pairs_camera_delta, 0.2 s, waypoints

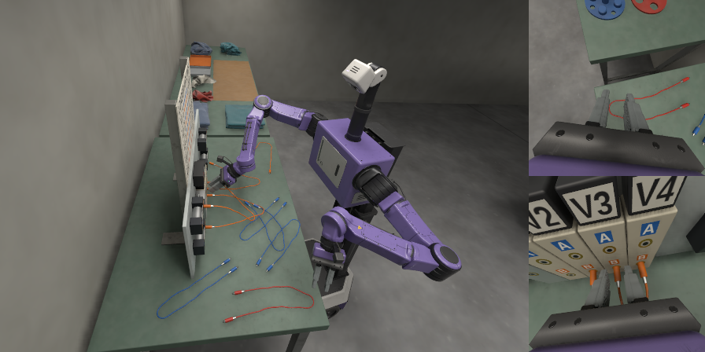R -246 52 1278, -79 53 31, -14 -64 76, 28. L 177 342 853, -21 97 14, -96 -23 15, 28. Base. Camera 954, 8 -77 -64

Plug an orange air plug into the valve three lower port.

R: position x=+1 y=-1 z=+0 rotation rx=+0.0 ry=+0.1 rz=+0.0 | L: position x=+0 y=+0 z=+0 | base forward=+0 left=+0 turn_left=+0.0
